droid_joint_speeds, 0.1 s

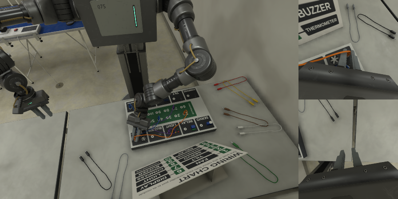R joints 110 55 -117 115 -69 1 -53, 486 -369 233, 14 5 -99, 36 -93 0, 22. L joints 78 13 -122 98 -21 -50 -53, 566 22 64, 63 -30 -72, -43 -90 -1, 11. Torso joints 794. Base. Camera 862 130 831, -57 -2 -82, 5 100 -6

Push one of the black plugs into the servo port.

[0.02, 0.02, 0.00, 0.06, -0.01, -0.01, 0.04, 0.80, 0.05, 0.03, 0.05, 0.12, -0.11, -0.06, 0.07, 1.00, 0.000, 0.000, 0.000, 0.00]
